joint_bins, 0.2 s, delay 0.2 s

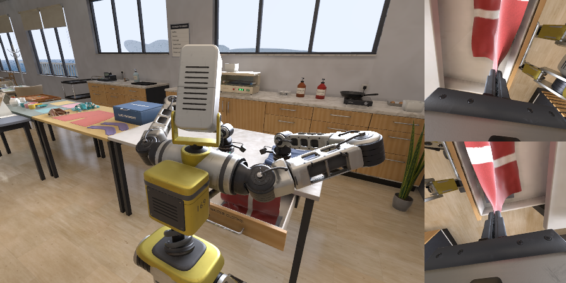R joints 128 55 -125 128 -74 75 -27, 337 -210 932, -2 1 -100, 100 1 -2, 2. L joints 115 23 -111 117 -71 70 -3, 336 44 921, -3 -2 -100, -100 -1 3, 2. Torso joints 351. Base. Camera -488 -366 1448, 80 47 -37, 51 -86 1

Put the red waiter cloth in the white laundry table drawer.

123 131 126 136 121 125 134 11 125 126 125 134 122 123 136 2 128 128 128 128
